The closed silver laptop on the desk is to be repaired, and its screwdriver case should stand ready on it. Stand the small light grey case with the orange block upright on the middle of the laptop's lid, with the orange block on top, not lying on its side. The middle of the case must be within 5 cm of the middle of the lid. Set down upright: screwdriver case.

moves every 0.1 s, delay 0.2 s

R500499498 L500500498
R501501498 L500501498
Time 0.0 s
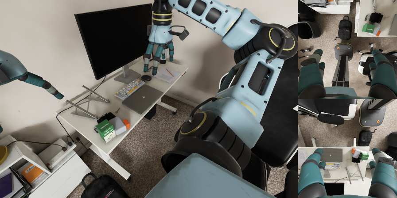C542 R509561361498600498446497416112t519434631i519566631m481566631r481434631e570536327 L425561302498600500557501582112t519566631i519434631m481434631r481566631e423533230

R501506498e499507501 L501506498e502507501
R501513498e499514501 L501513498e502514501
R500520498e499522501 L501521498e501522501
R500527499e500526501 L500527498e499526500
R500529499e501527500 L500529498e498527500
R500528498e501526500 L500528498e499526500
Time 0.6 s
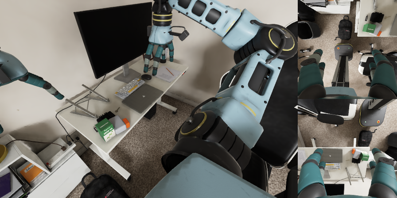C542 R509562361498600497446497416112t519434631i519566631m481566631r481434631e570536327 L425561302498600500557501582112t519566631i519434631m481434631r481566631e423533231

R500525498e500525500 L500526498e500526501
R501523498e499525500 L501524498e501525501
R501522498e499524501 L501522498e502525501
R501522498e499524500 L501522498e502524501
R500523498e499525500 L500523498e502524501
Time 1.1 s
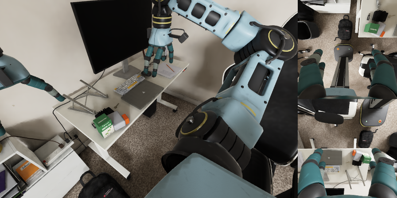C542 R509563361498600497446497416112t519434631i519566631m481566631r481434631e570537327 L425563302498600500557501582112t519566631i519434631m481434631r481566631e422534230

R500525498e499526500 L500525498e502525501
R500525498e499526501 L500525498e502526501
R500526498e500527501 L500526498e501527501
R501524499e499526501 L501524498e501526501
R501524499e499525501 L501524498e501525501
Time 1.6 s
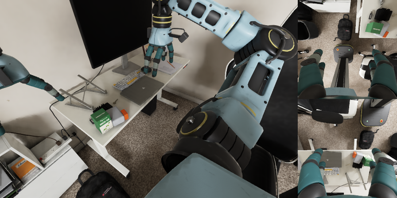C542 R509563361498600497446497416112t519434631i519566631m481566631r481434631e570537327 L425563302498600500558501582112t519566631i519434631m481434631r481566631e422534230

R501522499e499524500 L501523498e502524501
R500522498e499524500 L500523498e503524501
R500519498e498523500 L500519498e505524502
R500513498e498518500 L500513498e505518502
hold
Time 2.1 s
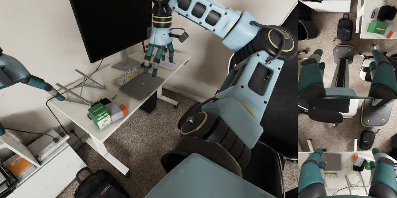C542 R509563361498600497446497416112t519434631i519566631m481566631r481434631e570537327 L425563302498600500558501582112t519566631i519434631m481434631r481566631e422534230

hold
R501500498
hold
hold
hold
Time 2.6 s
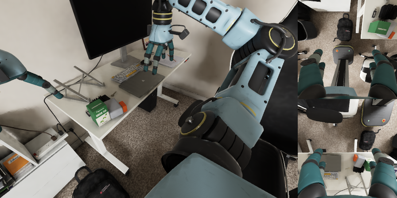C542 R509561361498600497446497416112t519434631i519566631m481566631r481434631e570536327 L425561302498600500557501582112t519566631i519434631m481434631r481566631e423533231

Rt500496498i500504498m500504498r500496498
Rt500487494i500513494m500513494r500487494
Rt500479487i500522487m500522487r500478487
Rt500477484i500524484m500524484r500476484
Rt500484487i500518486m500518486r500482486
hold
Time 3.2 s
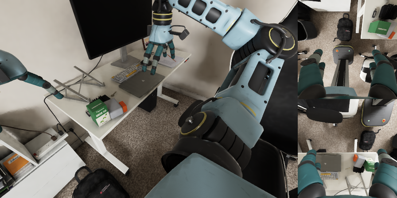C542 R509561361498600497446497416112t519418622i519581624m481581624r481419624e570536327 L425561302498600500558501582112t519566631i519434631m481434631r481566631e423533231

Rt500496497i500504496m500504496
hold
Rr500498498
R500501500500499501500
R498506503498497503500
R496514507495493507500
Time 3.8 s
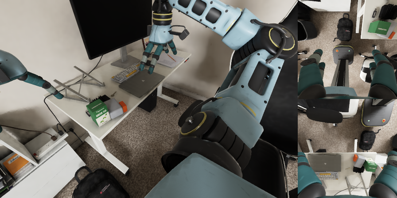C542 R509561361498600497446497416112t519405613i519592615m481592615r481408614e570536327 L425561302498600500557501582112t519566631i519434631m481434631r481566631e423533231

R492524512492488512500
R486534517490483517500
R479544519489478520500e495532514
R469551520490474523500e489537518
R459557518493471525500e482540522
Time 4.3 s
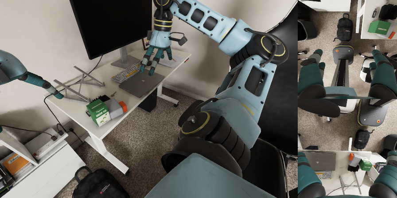C542 R506568365487598488458484411112t519405613i519592615m481592615r481408614e570542329 L425561302498600500557501582112t519566631i519434631m481434631r481566631e423533231

R449559516497468526500
R441558512501467526500
R438554508505467524500e464525521 Le502499502
R438549505509469521500e462517518
R442541504514470518500e461508516 Le501498501
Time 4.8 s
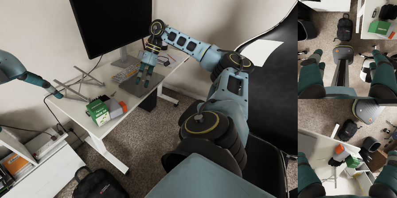C542 R488591373464587466508467406112t519405613i519592615m481592615r481408614e562558338 L425560302498600500557501582112t519566631i519434631m481434631r481566631e423533230

R447535504516472514500e462503514
R458525504516477511500e468500511
R469517505514482508500e475497507
R479511504511488505500e483496504
R488505502507493503500
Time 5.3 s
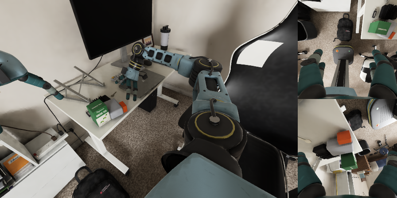C542 R465610375459583462553488416112t519405613i519592615m481592615r481408614e546563344 L425561302498600500557501582112t519566631i519434631m481434631r481566631e423533230

L501500498
hold
hold
hold
hold
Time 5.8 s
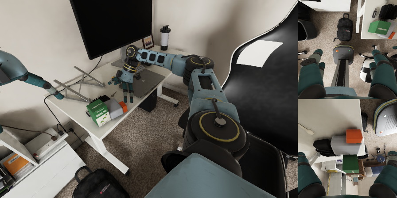C542 R459613377459584465563498422112t519405613i519592615m481592615r481408614e542562346 L425561302498600500558501582112t519566631i519434631m481434631r481566631e423533230

R501499498
R501498497
hold
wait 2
R497507497t500506504i500495504m500495504r500505504
R494515496t500514509i500487509m500487509r500513509
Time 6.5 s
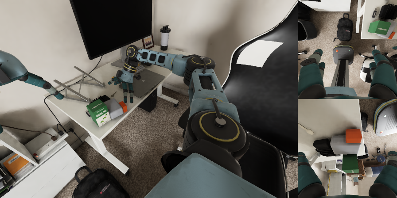C542 R459612376459584465563498422112t519405613i519592615m481592615r481408614e542562345 L425561302498600500557501582112t519566631i519434631m481434631r481566631e423533230

R491523494i500487508m500487508r500513508
R490526494t500513508i500489507m500489507r500512507
R490527492t500505503i500491505m500491505r500509505
R490526492t500505504r500506504
R492523492t500502501i500494503m500494503r500504502
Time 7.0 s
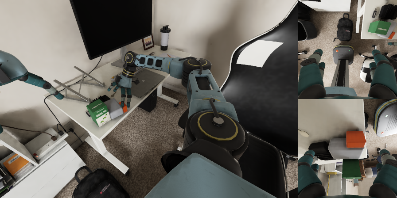C542 R456620375459584465563498422112t519421623i519579623m481579623r481421623e540564346 L425561302498600500557501582112t519566631i519434631m481434631r481566631e423533230

R493519493t500512505i500481507m500481507r500518507
R495513495t500505502i500494503m500494503r500507503
R496509496t500512505i500483506m500483506r500518506
Rt500496499i500509497m500509497r500492497
Ri500510496m500510496r500490496
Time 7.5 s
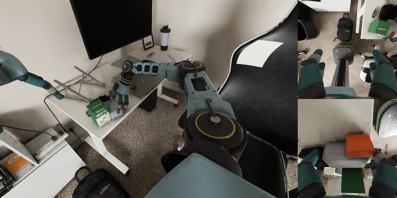C542 R453629372459584465563498422112t519430628i519565630m481565630r481434630e537566346 L425561302498600500557501582112t519566631i519434631m481434631r481566631e423533230

Rt500492497i500512495m500513495r500488495
Rt500503503i500491502m500491502r500508503
Rt500512504r500510504
Rt500514504i500489504r500511504
Ri500492501m500492501r500508501
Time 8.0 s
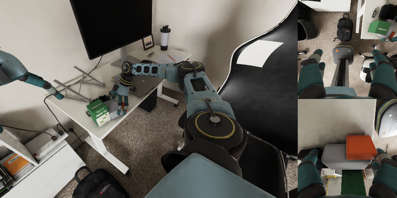C542 R453630372459584465563498422112t519429629i519569629m481568629r481431629e537567346 L425561302498600500557501582112t519566631i519434631m481434631r481566631e423533230

R501498499t500496499i500497501m500499500r500504500
R502492499t500513503i500478504m500479504r500519504
R504485500t500528505i500459504m500459503r500538504
R505474502t500540503i500445498m500445497r500555499
R506468503i500445497m500445496
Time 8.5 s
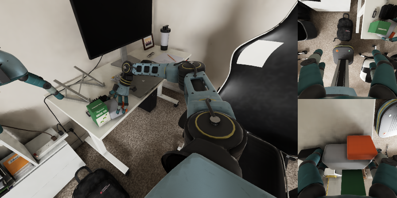C542 R453629372459585465563498422109t519437630i519561631m481561631r481438630e537567346 L425561302498600500558501582112t519566631i519434631m481434631r481566631e423533230

R506466503r500554498
R505469502m500445497
R504479501
R502489500
hold
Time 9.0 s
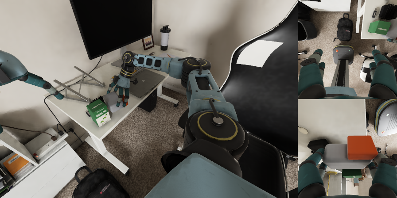C542 R455617374459585466563499422105t519440631i519561631m481560631r481440631e540564346 L425561302498600500557501582112t519566631i519434631m481434631r481566631e423533230

hold
hold
hold
R504494505504499498500
R507489513507498495500
R511485522512496492500
